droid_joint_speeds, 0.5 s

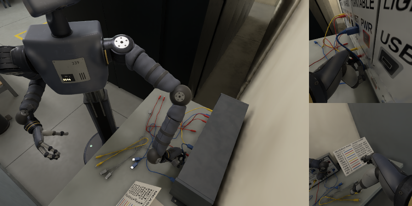R joints -43 8 9 138 74 -43 -2, 315 -115 242, 22 86 -46, 97 -14 20, 96, tips 15 -12 123, 21 106 124, 4 106 125, -13 107 122, -28 104 102. L joints 70 43 -124 82 -127 87 22, 459 459 56, 35 38 -85, 67 -74 -5, 4, tips 18 -33 107, 19 -60 109, 7 -44 64, -10 -42 57, -22 -41 52. Torso joints 882. Base. Camera 749 210 979, -62 16 -77, 22 98 3

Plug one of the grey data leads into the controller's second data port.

[0.01, -0.01, -0.01, 0.00, -0.03, 0.00, 0.02, 0.00, 0.000, 0.000, 0.000, 0.000, 0.000, 0.000, 0.000, 0.000, 0.000, 0.000, 0.000, 0.000, 0.000, 0.000, 0.000, -0.01, 0.00, 0.00, -0.01, 0.00, -0.01, -0.01, 0.82, -0.005, 0.042, 0.012, -0.007, -0.041, 0.015, -0.002, 0.002, 0.014, 0.000, 0.002, 0.013, 0.000, 0.001, 0.009, 0.000, 0.001, 0.000, -0.002]
